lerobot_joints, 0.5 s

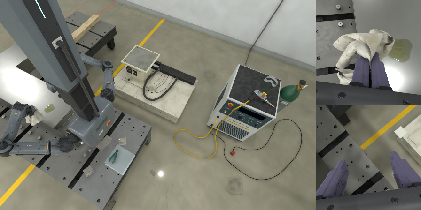R joints 86 59 -71 83 -84 -30 -42, 626 -482 544, 46 -27 -85, -50 -86 0, 75. L joints 112 41 -101 107 -67 -8 -40, 586 151 589, 52 -16 -84, -29 -96 0, 7. Torso joints 418. Base. Camera -654 328 1944, 19 -49 -85, -89 -46 6
{"right_j1.pos": 85.5, "right_j2.pos": 58.7, "right_j3.pos": -71.2, "right_j4.pos": 82.6, "right_j5.pos": -83.6, "right_j6.pos": -29.6, "right_j7.pos": -42.1, "right_grip.pos": 80, "left_j1.pos": 112.2, "left_j2.pos": 40.7, "left_j3.pos": -100.8, "left_j4.pos": 106.9, "left_j5.pos": -67.4, "left_j6.pos": -7.6, "left_j7.pos": -40.3, "left_grip.pos": 8, "t1.pos": 417.7, "forward.pos": 0.0, "left.pos": 0.0, "turn_left.pos": 0.0}

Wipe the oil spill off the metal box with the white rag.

{"right_j1.pos": 85.6, "right_j2.pos": 58.8, "right_j3.pos": -71.2, "right_j4.pos": 82.7, "right_j5.pos": -83.6, "right_j6.pos": -29.5, "right_j7.pos": -42.0, "right_grip.pos": 80, "left_j1.pos": 103.6, "left_j2.pos": 29.3, "left_j3.pos": -104.6, "left_j4.pos": 98.8, "left_j5.pos": -58.6, "left_j6.pos": -13.6, "left_j7.pos": -42.8, "left_grip.pos": 4, "t1.pos": 417.3, "forward.pos": 0.0, "left.pos": 0.1, "turn_left.pos": 0.0}
